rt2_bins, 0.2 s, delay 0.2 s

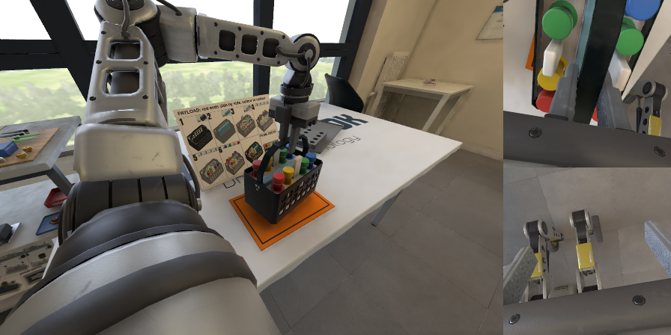R 351 -198 1047, 0 0 -100, 0 -100 0, 110. L 382 364 971, 0 0 -100, 17 -99 0, 19. Base. Head 58 36. Camera 87 75 1192, 43 69 -59, 85 -53 0

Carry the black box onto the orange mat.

0 128 128 128 128 128 128 0 129 126 123 128 128 112 255 128 128 128 128 128
